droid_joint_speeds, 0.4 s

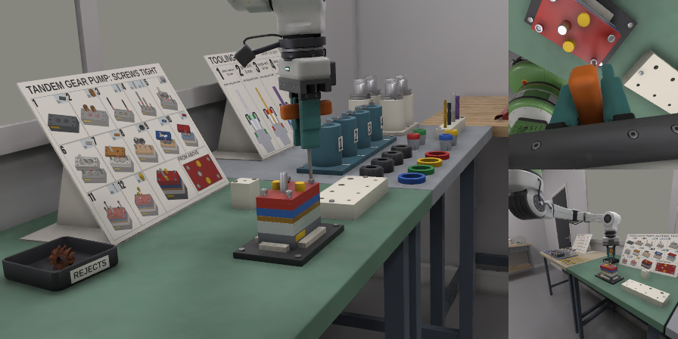R joints -14 90 100 112 -86 -81 60, 625 -260 998, 0 0 -100, 37 -93 0, 21. Torso joints 484. Base. Camera 612 724 1169, 10 -97 -21, -99 -8 -6

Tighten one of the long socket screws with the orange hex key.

[0.04, 0.04, 0.04, -0.03, -0.03, 0.05, 2.22, 1.00, 0.004, 0.000, 0.000, 0.000]
